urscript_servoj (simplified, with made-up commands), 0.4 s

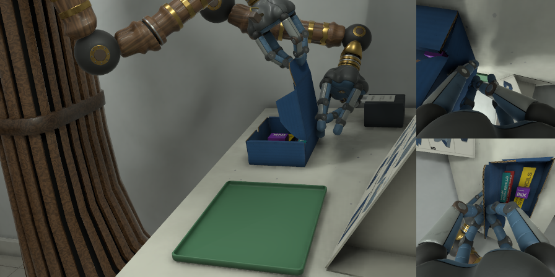R joints -45 11 6 108 -20 -96 -101, 617 77 1047, 49 -2 -87, -59 73 -35, 5, tips 0 -13 176, 12 1 175, 2 12 176, -12 -1 175. L joints -5 33 18 46 29 -96 -143, 701 96 864, -18 -66 -73, 62 51 -60, 0, tips 0 -28 161, 32 -5 189, -1 -36 190, -24 -3 188. Torso joints 578. Base. Camera 837 -1153 1254, -35 89 -30, 94 34 -9
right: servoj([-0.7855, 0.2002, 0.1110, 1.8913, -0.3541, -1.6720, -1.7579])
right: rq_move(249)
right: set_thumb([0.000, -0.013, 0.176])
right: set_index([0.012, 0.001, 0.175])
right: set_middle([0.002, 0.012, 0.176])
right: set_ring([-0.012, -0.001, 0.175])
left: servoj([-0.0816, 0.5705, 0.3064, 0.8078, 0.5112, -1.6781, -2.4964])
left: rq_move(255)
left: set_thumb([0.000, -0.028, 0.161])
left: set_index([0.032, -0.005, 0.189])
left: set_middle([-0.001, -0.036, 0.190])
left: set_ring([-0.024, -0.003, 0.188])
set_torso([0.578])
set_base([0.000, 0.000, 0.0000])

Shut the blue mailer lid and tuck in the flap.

right: servoj([-0.8049, 0.1435, 0.0856, 1.9214, -0.4265, -1.5787, -1.7022])
right: rq_move(255)
right: set_thumb([0.000, 0.006, 0.164])
right: set_index([-0.014, 0.000, 0.155])
right: set_middle([-0.001, -0.017, 0.155])
right: set_ring([0.014, 0.000, 0.156])
left: servoj([-0.0830, 0.5675, 0.3068, 0.8137, 0.5120, -1.6797, -2.4946])
left: set_thumb([0.000, -0.030, 0.159])
left: set_index([0.031, -0.006, 0.189])
left: set_middle([-0.001, -0.032, 0.190])
left: set_ring([-0.032, -0.003, 0.189])
set_base([0.000, 0.000, -0.0002])
